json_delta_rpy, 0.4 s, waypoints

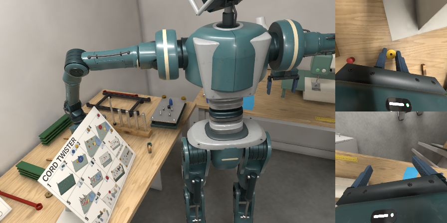R 273 -332 166, 0 0 -100, 0 100 0, 110. L 131 606 39, -20 -24 -95, -77 64 0, 25. Base. Camera -903 210 869, 84 2 -55, -3 -100 -7

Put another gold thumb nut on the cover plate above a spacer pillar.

{"left": {"position": {"x": 41.0, "y": 28.1, "z": 36.4}, "rotation": {"roll": -0.1, "pitch": 0.0, "yaw": 0.0}, "grip": 0.19}, "base": {"forward": -0.5, "left": 0.2, "turn_left": 0.0}}
